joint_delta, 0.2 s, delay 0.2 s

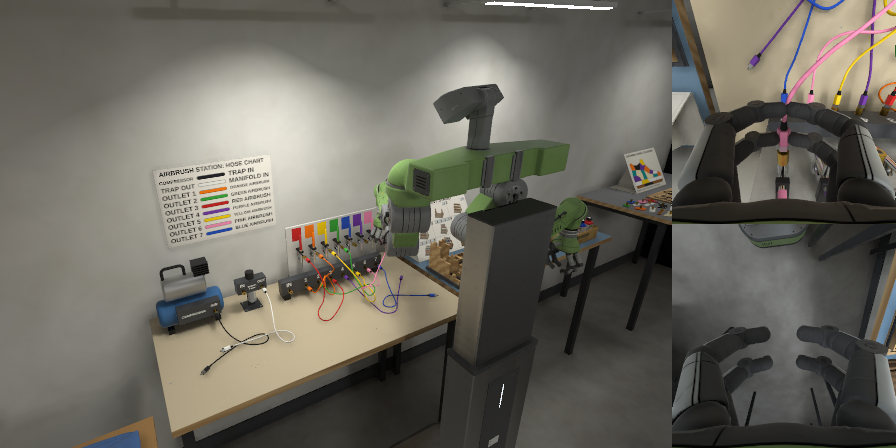R joints 102 -41 85 74 106 164 8, 16 -512 195, 0 0 -100, 100 -8 0, 25, tips 18 -21 131, 18 21 130, -18 21 131, -18 -21 131. L joints -29 37 47 13 41 -119 -21, 587 -80 185, -1 0 -100, 0 100 0, 0, tips 19 8 131, 18 -5 131, -18 -12 130, -18 12 130. Torso joints 831. Base. Camera -768 885 982, 81 -43 -39, -48 -88 -3

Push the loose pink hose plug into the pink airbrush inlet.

R495489523487504495509499t500500500i500501500m500500500r500499500 L506549436517498502494500t500481485i500527478m500526482r500475481 T495 B500500500
